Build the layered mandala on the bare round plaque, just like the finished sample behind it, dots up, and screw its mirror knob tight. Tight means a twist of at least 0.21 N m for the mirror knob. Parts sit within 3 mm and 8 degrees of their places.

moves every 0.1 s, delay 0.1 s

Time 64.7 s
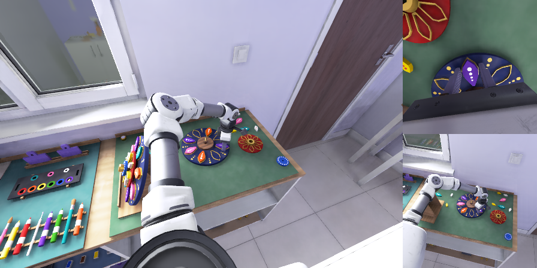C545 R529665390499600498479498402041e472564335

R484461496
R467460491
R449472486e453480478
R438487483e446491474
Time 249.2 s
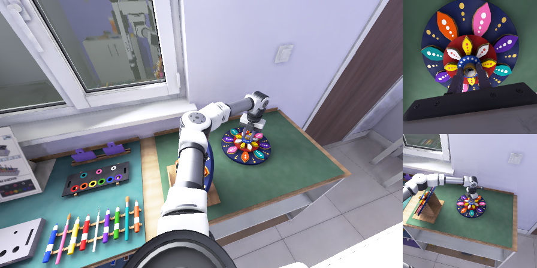C545 R560654397499600500582501442029e493581339

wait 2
R500501500500500500514
R500501500500500500510
hold
R500501500500496500500
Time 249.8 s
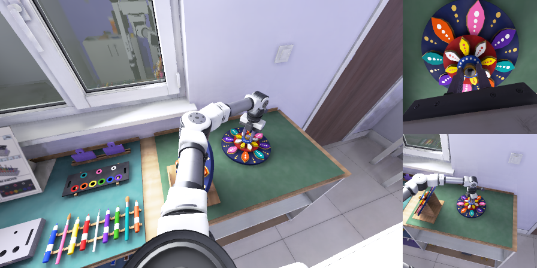C545 R560654397499600500578501437029e493581339

R500500500500476500500
R500500500500453500500
R500500500500439500500
R500500500500436500500
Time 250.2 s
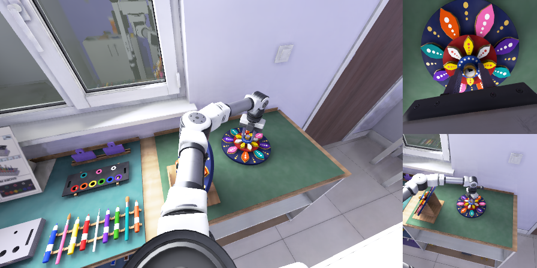C545 R560654397499600500593501464039e493581339

R500499500500435500500
R500499500501435500500
R500500500501436500500
R500500500500436500500
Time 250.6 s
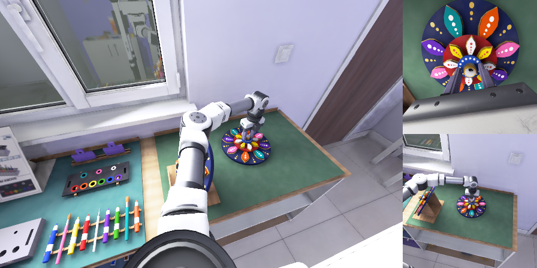C545 R560654397499600500587501550039e493581339

R500500500500435500500
R500500500500435500500
R500500500501436500500
R500500500501436500500
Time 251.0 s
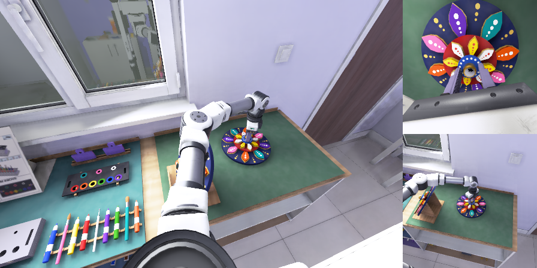C545 R560654397498600500516501599039e494580339

R500500500501436500500
R500500500500436499500
R500500500500436499500
R500500500501435500500
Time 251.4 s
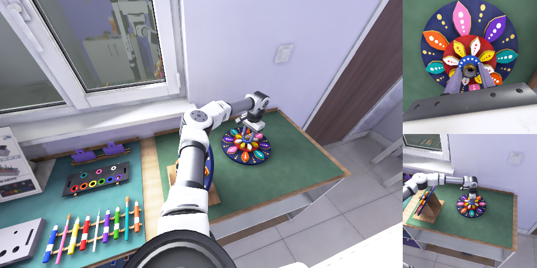C545 R560654397499600500434499575039e494579339

R500500500501435500500
R501500500500436500500
R500500500500436500500
R500500500500436500500
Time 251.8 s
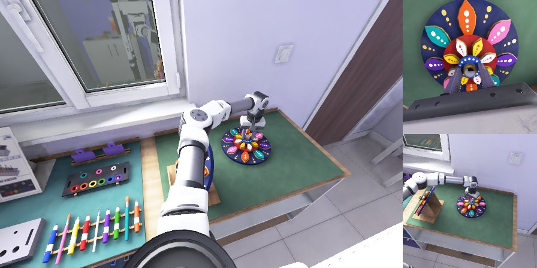C545 R560654397499600500400499497039e494578339

R500500500501435500500
R500500500500435500500
R500500500500436500500
R500500500500436500485
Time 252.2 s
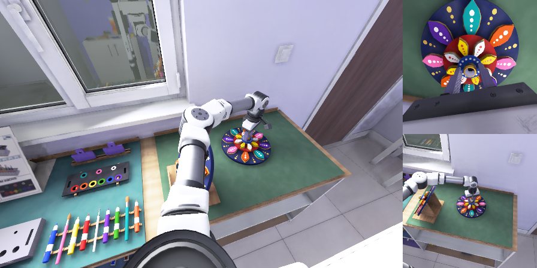C545 R560654397499600500440499420039e494577339

R500500500501436500500
R501499500501439500500
R500499500500460500500
R500500500500483500500
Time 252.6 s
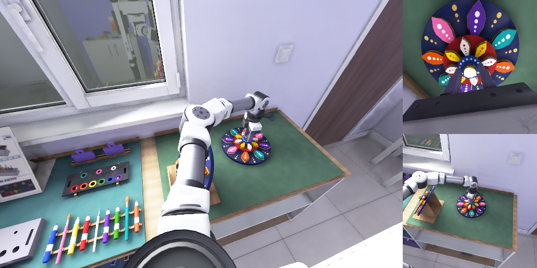C545 R560654397499600500522501402038e495576339

hold
R500500500500504500500
R500500500499525500500
R500500500499548500500
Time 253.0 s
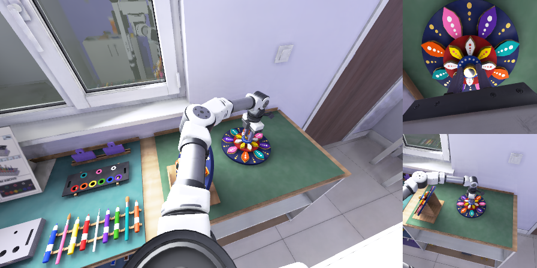C545 R560654397499600500535501406029e495575339

R499500500499561500500
R499500500500564500500
R499500500500564500500
R500500501500565500500
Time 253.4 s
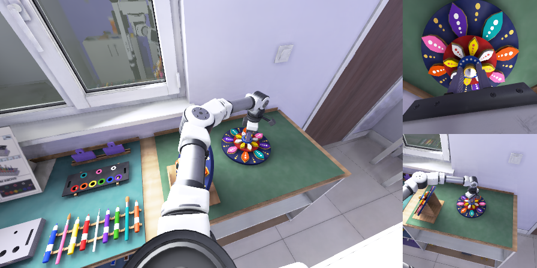C545 R560654397499600500462499407029e494577339

R500500501500565500500
R500500501500565500500
R500500501500564501500
R500500501500564501500
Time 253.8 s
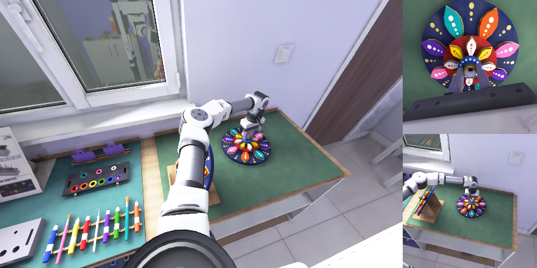C545 R560654397499600500404499471029e494578339

R500500501500565500500
R500500501500565500500
R500500501500565500500
R501500501500565500500
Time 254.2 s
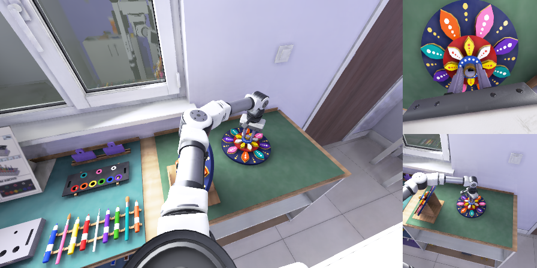C545 R560654397499600500417499556029e494579339

R501500501500565500500
R501500501500564500500
R501500501499564500500
R501500500499565500500
